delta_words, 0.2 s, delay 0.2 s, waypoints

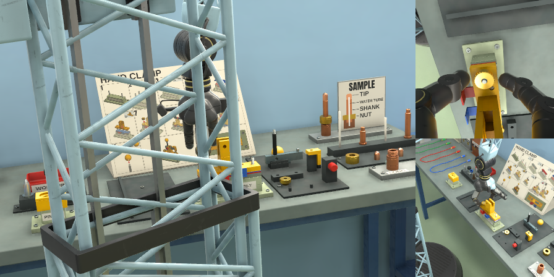R -45 491 1496, 0 100 0, -5 0 100, 40, tips 0 -33 176, 30 122 159, 0 30 179, -30 124 157. Camera 585, -2 28 96, 100 7 0

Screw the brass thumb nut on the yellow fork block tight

R right 0 ccw 16 close 12t500505500i500502498m500493500r500500500
